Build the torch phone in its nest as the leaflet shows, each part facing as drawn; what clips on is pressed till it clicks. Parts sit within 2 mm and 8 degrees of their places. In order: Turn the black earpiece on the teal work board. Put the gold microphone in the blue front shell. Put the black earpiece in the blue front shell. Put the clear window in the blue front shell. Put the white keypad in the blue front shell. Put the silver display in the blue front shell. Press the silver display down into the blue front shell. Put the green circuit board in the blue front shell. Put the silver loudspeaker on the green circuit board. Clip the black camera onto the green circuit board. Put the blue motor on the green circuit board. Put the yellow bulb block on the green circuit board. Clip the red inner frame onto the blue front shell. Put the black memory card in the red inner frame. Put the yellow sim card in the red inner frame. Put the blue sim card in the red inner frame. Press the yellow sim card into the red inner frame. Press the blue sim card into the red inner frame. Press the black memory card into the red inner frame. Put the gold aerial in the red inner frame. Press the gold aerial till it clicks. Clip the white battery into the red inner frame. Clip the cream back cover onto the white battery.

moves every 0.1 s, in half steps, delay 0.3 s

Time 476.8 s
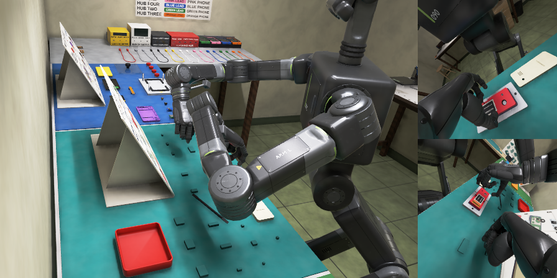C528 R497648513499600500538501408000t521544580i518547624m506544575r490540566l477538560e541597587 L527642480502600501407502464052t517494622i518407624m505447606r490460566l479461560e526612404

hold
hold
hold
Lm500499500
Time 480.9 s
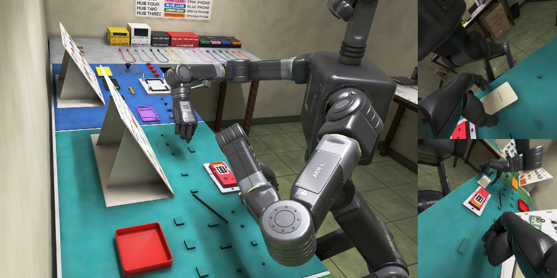C528 R497648513499600500538501408000t521544580i518547624m506544575r490540566l477538560e541598587 L548650450502600501407502464068t515495624i524412626m506412626r490460566l479461560e549608373

L502510502
L502512502
L502510502
L502506502
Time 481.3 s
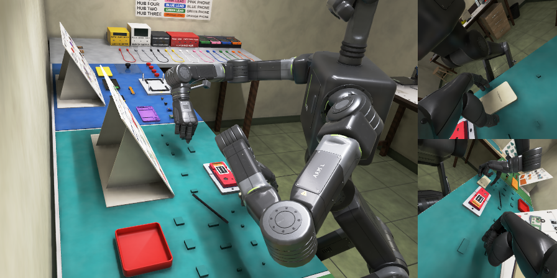C528 R497648513499600500538501408000t521544580i518547624m506544575r490540566l477538560e541598587 L548651450502600501407502464068t515495624i524412626m506412626r490460566l479461560e550608373

L502504502
hold
L502502500
hold
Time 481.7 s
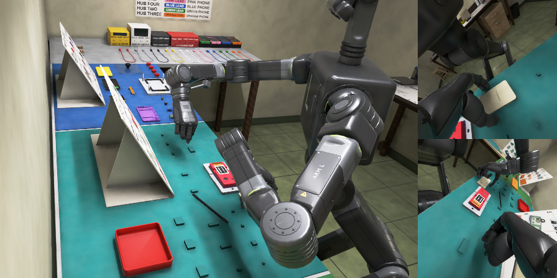C528 R497648513499600500538501408000t521544580i518547624m506544575r490540566l477538560e541598587 L548653450502600501407502464068t515495624i524412626m506412626r490460566l479461560e550609373

L502502500
hold
L502498502
hold
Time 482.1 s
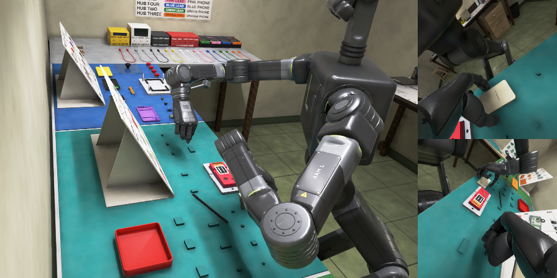C528 R497648513499600500538501408000t521544580i518547624m506544575r490540566l477538560e541598587 L548654450502600501407502464068t515495624i524412626m506412625r490460566l479461560e551609373

Lm500499500
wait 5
L500500500
L500502500
Lt500499500m500501500
Lt500495500i500504500m500505500
hold
Lt500494500i500505500
Lt500495500i500505500m500505500
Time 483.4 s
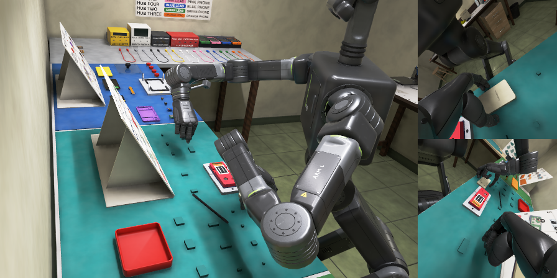C528 R497647513499600500538501408000t521544580i518547624m506544575r490540566l477538560e541597587 L548654450502600501407502464068t515495624i524412626m506411625r490460566l479461560e551609373

Lt500495500i500505500m500505500
Lt500495500i500505500m500505500
Lt500495500i500505500m500505500
Lt500495500m500505500
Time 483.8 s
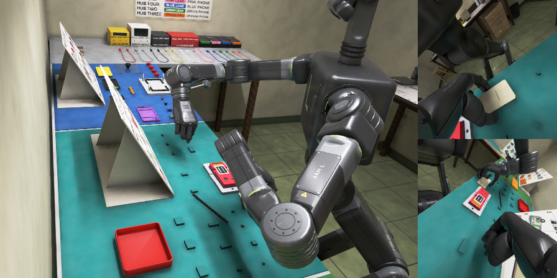C528 R497648513499600500538501408000t521544580i518547624m506544575r490540566l477538560e541598587 L548654450502600501407502464059t515491624i524417626m506415625r490460566l479461560e551609373

Lt500495500i500505500m500505500
Lt500501500i500505500m501500500
Li500505500m500499500
L502498500i499505500
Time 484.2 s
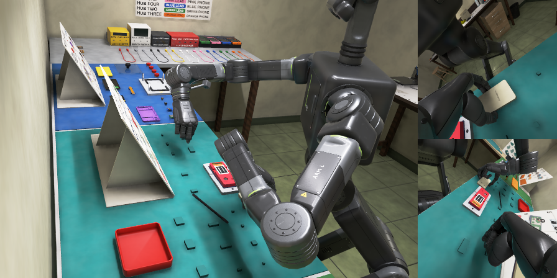C528 R497648513499600500538501408000t521544580i518547624m506544575r490540566l477538560e541598587 L548654450502600501407502464053t515488624i524419626m506421625r490460566l479461560e550609373

L500496500i499506500
L500494500t500498500i499501500m500501500
L500492500t501489499i500502499m500504499r500500499l500500499
L502486500t501482499i500505499m500507499r500500497l500500497
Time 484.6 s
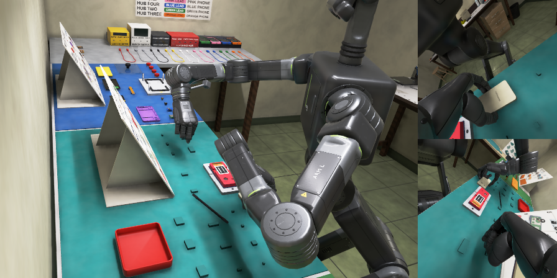C528 R497648513499600500538501408000t521544580i518547624m506544575r490540566l477538560e541598587 L548654450502600501407502464053t515490624i524423626m506420625r490460566l479461560e550609373

L502482502t501481498i499509499m500508499
L502482502i499510499r500500497l501500497
L502488502t501482497i499512498m500510498r500500497l501499497
hold
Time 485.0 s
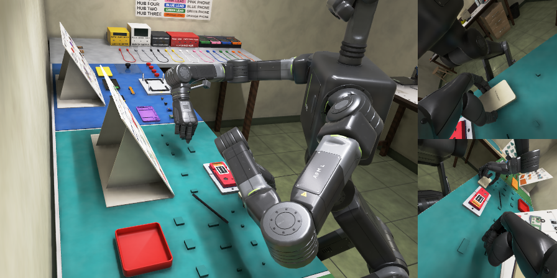C528 R497648513499600500538501408000t521544580i518547624m506544575r490540566l477538560e541598587 L548652450502600501407502464050t515487624i524422625m506422625r490460565l479461559e550609373

Lr500500497l500500498
Li499510498m499508498r500499497l500500498
hold
hold
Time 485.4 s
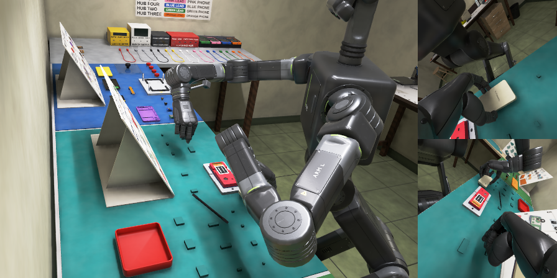C528 R497648513499600500538501408000t521544580i518547624m506544575r490540566l477538560e541597587 L548650450502600501407502464049t515487624i524423625m507423625r490460561l479460555e550608373

L490476497500488500500i499510499r500499498l500499498
L477456493500476500500
L469462494500466500500
L472482499500464500500r499499499l500499499
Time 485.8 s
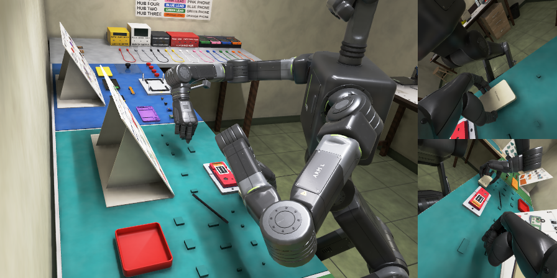C528 R497648513499600500538501408000t521544580i518547624m506544575r490540566l477538560e541597587 L548650450502600501407502463049t515487624i524423625m506423625r490459558l479460553e550608373

L472494501500462500500
L472496501500462500500
L472496501500462500500
L472494501500462500500
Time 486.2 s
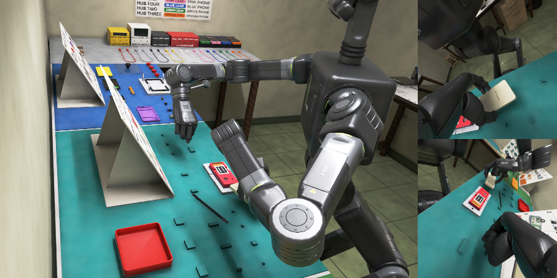C528 R497648513499600500538501408000t521544580i518547624m506544575r490540566l477538560e541597587 L542644448502600501418502443049t515486624i524423626m506423625r490458557l478459551e552604369

L472494501500462500500
L472494501500462500500
L474494503500462502500
L474496505500462502500
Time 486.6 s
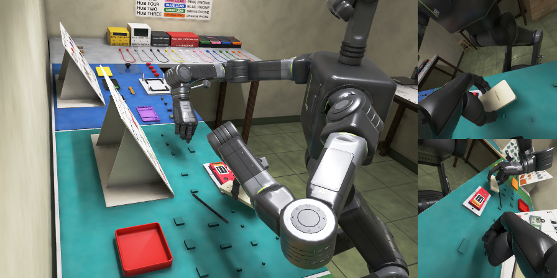C528 R497648513499600500538501408000t521544580i518547624m506544575r490540566l477538560e541598587 L537643447502600502436503423049t515486624i524423626m506423625r490458556l478458551e555601366

L477496507500462500500
L477498509500462500500
L479498511500462500500
L479498511500462502500
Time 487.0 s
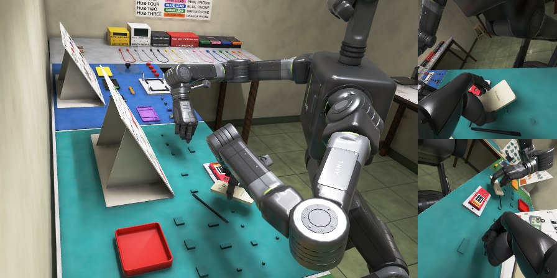C528 R497648513499600500538501408000t521544580i518547624m506544575r490540566l477538560e541598587 L533643447501600502456502410049t515486624i524423626m506423625r490458556l478458551e558599364

L477498509500462502500
L477498509500462502500
L477498511500462500500
L479498511500462500500
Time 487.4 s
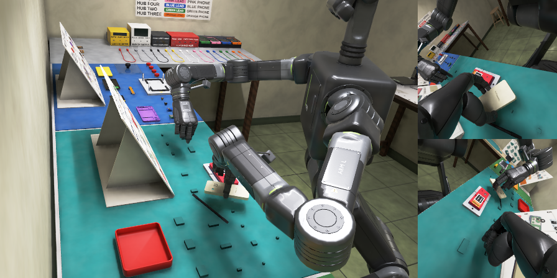C528 R497648513499600500538501408000t521544580i518547624m506544575r490540566l477538560e541598587 L528643449501600502484502401049t515486624i524423626m506423625r490458556l478458551e560597362

L479498511500462500500
L479498509500462500500
L479498509500462500500
L481498510500464502500
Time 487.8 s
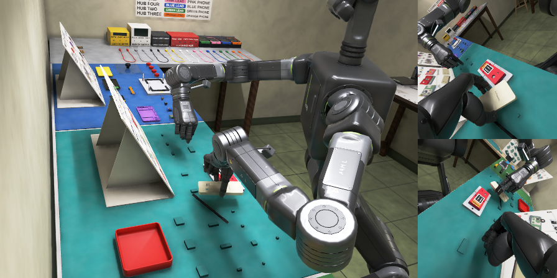C528 R497648513499600500538501408000t521544580i518547624m506544575r490540566l477538560e541598587 L524643451500600503511502401049t515486624i524423626m506423625r490458556l478458551e561597362

L487498508500476502500
hold
hold
hold
